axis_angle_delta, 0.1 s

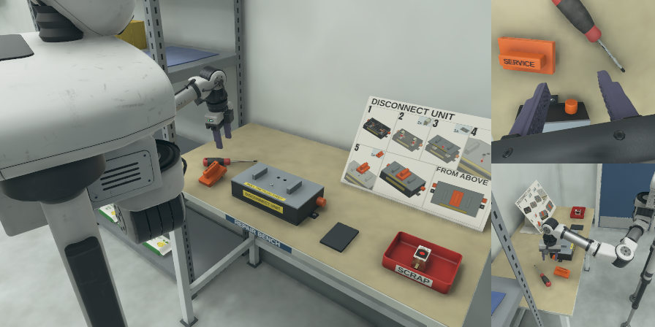R 641 433 133, 14 5 -99, 84 53 15, 56. Base. Camera 100 -541 649, 47 74 -48, 83 -55 -3

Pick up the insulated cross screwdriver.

position: -0.8 4.9 -0.1; rotation: -0.22 0.16 0.96 17.1
base: 0.0 0.0 0.0
